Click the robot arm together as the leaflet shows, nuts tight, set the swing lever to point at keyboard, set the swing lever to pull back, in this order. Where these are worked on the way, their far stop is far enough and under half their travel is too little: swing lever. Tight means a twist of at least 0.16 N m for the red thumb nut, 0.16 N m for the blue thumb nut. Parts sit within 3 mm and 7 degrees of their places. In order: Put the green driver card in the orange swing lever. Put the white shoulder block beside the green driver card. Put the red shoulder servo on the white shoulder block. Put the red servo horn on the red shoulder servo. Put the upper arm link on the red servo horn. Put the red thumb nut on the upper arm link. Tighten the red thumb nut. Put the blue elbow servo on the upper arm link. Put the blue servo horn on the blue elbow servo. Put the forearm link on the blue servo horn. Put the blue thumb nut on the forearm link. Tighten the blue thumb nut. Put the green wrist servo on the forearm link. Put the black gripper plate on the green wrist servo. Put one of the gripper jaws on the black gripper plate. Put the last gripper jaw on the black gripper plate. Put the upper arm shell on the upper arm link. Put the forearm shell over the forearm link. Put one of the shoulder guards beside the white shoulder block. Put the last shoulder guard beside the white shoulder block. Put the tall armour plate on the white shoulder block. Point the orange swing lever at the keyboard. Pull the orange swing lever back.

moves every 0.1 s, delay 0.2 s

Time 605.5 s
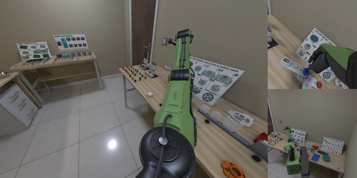C535 R588560419495600501577503563019t515530624i525564626m507564625r490541565e555551343 E440535

R496499498497482501500i499502499
R496499498498482501500
R496498498499482501500
R496498497499482500500
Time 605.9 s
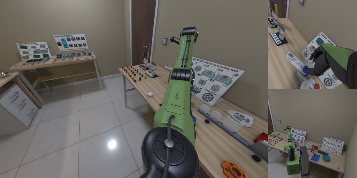C535 R587559418493600497559507580033t515523625i524571625m506571626r490541566e555550343 E440535

R496497497500483499500
R496497498500483499500
R497497498501482499500
R498497498502482499500
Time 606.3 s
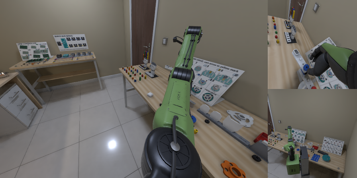C535 R585558417494600495537507593033t515523625i524571625m506571626r490541566e554549343 E440535

R498496498503482499500
R498496498503483499500
R498495498504483498500
R498495499504483498500
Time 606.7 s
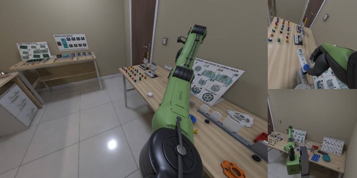C535 R584556416497600497512503599033t515523625i524571625m506571626r490541566e554548343 E440535

R498495499505483497500
R499495499505484497500
R500497499504489498500
hold
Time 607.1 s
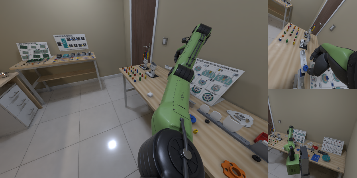C535 R584554416501600504487497599033t515523625i524571625m506571626r490541566e554547343 E440535

hold
R499500500500500500500
hold
R500501499
R500507499e500507500
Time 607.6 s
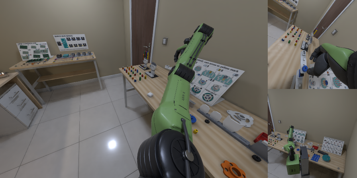C535 R584554416501600505483495598033t515523625i524571625m506571626r490541566e554546343 E440535

R500515500e500517500
R500523500e500522500
R499524500e500523500
R499522499e500523500
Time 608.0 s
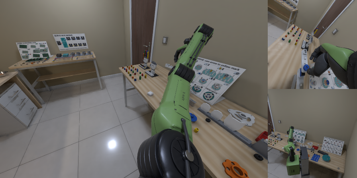C535 R584554416501600505483495598033t515523625i524571625m506571626r490541566e554546343 E440535

R499514499e500517500
hold
hold
hold
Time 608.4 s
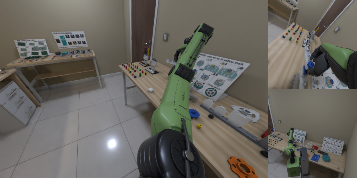C535 R584554416501600505483495598033t515523625i524571625m506571626r490541566e554546343 E440535

hold
R500502499499500501500
R499502498t500505500i500496500m500495500
Rt500506500
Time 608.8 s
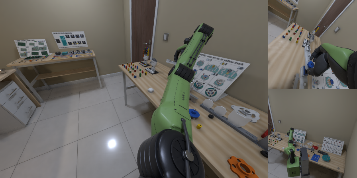C535 R584554416501600505483495598033t515523625i524571625m506571626r490541566e554546343 E440535

Rt500506500i500495500m500494500
Rt500505500i500495500m500494500
Rt500505500i500495500m500494500
Rt499500500i500495500m500499500
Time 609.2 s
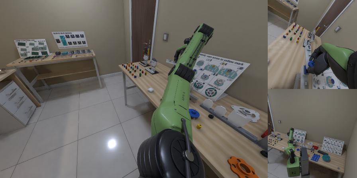C535 R584554416500600504483496598021t515529625i524565625m506564626r490541566e554546343 E440535

Rt500502499i500499500m500498499
Rt500507498i500499499m500496498
Rt501512497i499497499m500494498r500500497
Rt501512497i499496499m499494498
R500500500500501500500m499494498r500500497
R502500501500504500500r500500497
